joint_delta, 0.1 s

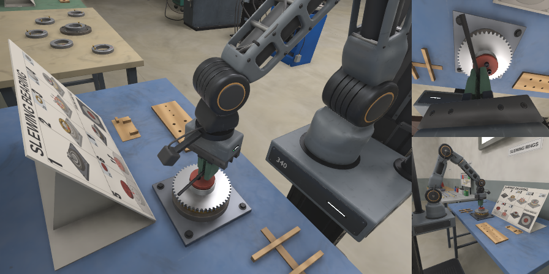R joints 9 14 122 0 44 -28, 428 -57 111, 1 0 -100, 33 -94 0, 5. Torso joints 505. Base. Camera 652 214 482, -47 -61 -63, -83 55 8

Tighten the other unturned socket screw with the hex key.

R500505500501498651496 B500500500
